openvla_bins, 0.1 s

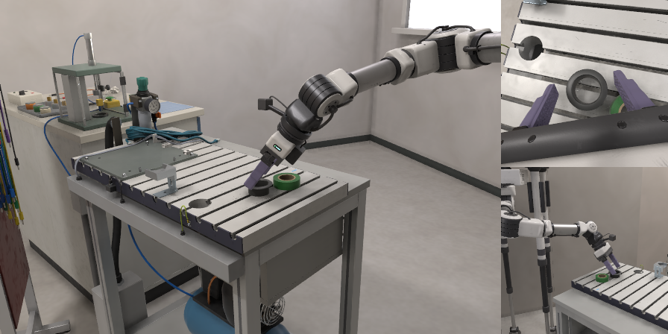R 17 18 949, -53 70 49, 36 -33 87, 80. Camera 1172, -3 -94 -34

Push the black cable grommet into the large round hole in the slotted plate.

128 130 129 128 128 128 186
